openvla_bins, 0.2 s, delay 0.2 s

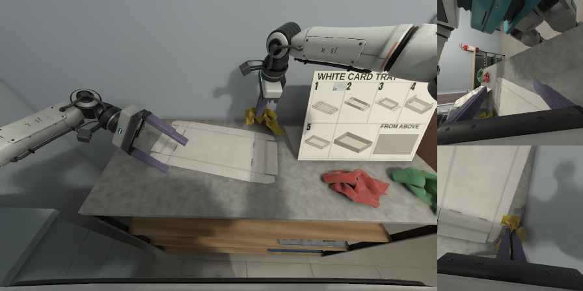R 156 -130 587, 1 46 89, 3 -89 46, 4. L -138 31 454, 81 55 20, -56 64 53, 128. Base. Head 0 49. Camera 1354, 0 -66 -75

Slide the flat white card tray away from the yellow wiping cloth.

128 128 128 128 128 128 0 140 122 147 141 112 158 255 128 128 128 128 128
